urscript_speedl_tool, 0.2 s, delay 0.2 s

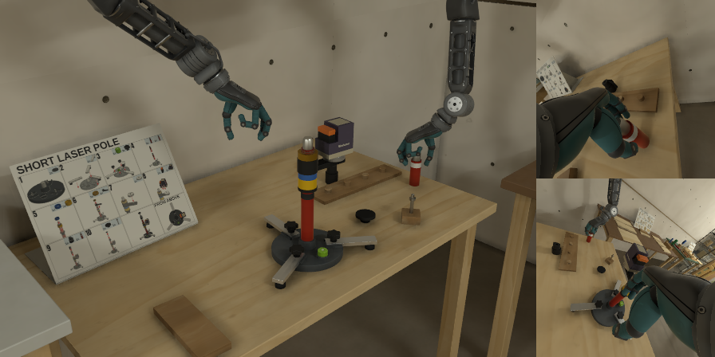R -65 492 1306, 0 100 0, 100 0 0, 57, tips 15 11 124, 24 82 125, 7 83 125, -10 40 66. L 444 725 1652, 0 100 0, 97 0 -25, 47, tips 15 -16 124, 24 -78 126, 6 -78 126, -10 -40 66. Base. Camera 805, -1 42 91, 100 2 0

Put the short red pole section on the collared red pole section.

speedl(in_tool([0.000, 0.000, 0.000, 0.00, 0.00, 0.00]), a=5) # right
rq_move(105) # right
set_thumb([0.000, 0.000, 0.000]) # right
set_index([0.000, 0.000, 0.000]) # right
set_middle([0.000, 0.000, 0.000]) # right
set_ring([0.000, 0.000, 0.000]) # right
speedl(in_tool([0.000, 0.000, 0.000, 0.00, 0.00, 0.00]), a=5) # left
rq_move(133) # left
set_thumb([0.000, -0.013, 0.000]) # left
set_index([0.000, 0.014, -0.001]) # left
set_middle([0.000, 0.016, 0.000]) # left
set_ring([0.000, 0.000, 0.000]) # left
set_base([0.000, 0.000, 0.00])
